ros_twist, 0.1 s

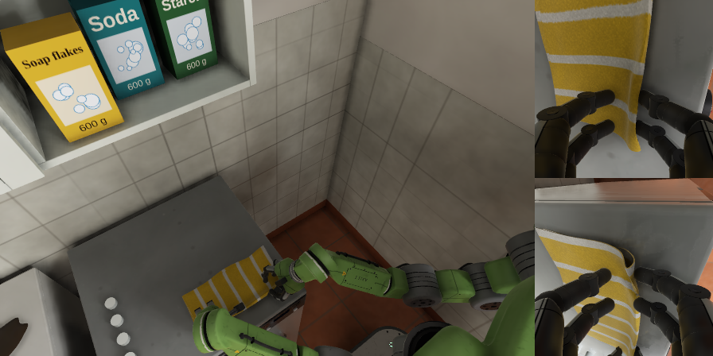R 468 278 31, 36 29 -89, -93 2 -37, 22, tips 18 -20 147, 18 18 146, -18 18 146, -18 -19 146. L 473 489 25, 37 -1 -93, -93 2 -37, 21, tips 19 19 146, 18 -17 145, -18 -17 146, -18 17 146. Camera 158 479 1000, 53 -33 -78, -55 -83 -3

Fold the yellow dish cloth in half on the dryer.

right_twist: {linear: {x: 0.000, y: 0.000, z: 0.000}, angular: {x: 0.00, y: 0.00, z: 0.00}}
right_gripper: {position: 0.029}
right_thumb: {thumb_x: 0.000, thumb_y: 0.000, thumb_z: 0.000}
right_index: {index_x: 0.000, index_y: 0.000, index_z: 0.000}
right_middle: {middle_x: 0.000, middle_y: 0.000, middle_z: 0.000}
right_ring: {ring_x: 0.000, ring_y: 0.000, ring_z: 0.000}
left_twist: {linear: {x: 0.000, y: 0.000, z: 0.000}, angular: {x: 0.00, y: 0.00, z: 0.00}}
left_gripper: {position: 0.030}
left_thumb: {thumb_x: 0.000, thumb_y: 0.000, thumb_z: 0.000}
left_index: {index_x: 0.000, index_y: 0.012, index_z: 0.000}
left_middle: {middle_x: 0.000, middle_y: 0.017, middle_z: 0.003}
left_ring: {ring_x: 0.000, ring_y: -0.012, ring_z: -0.001}
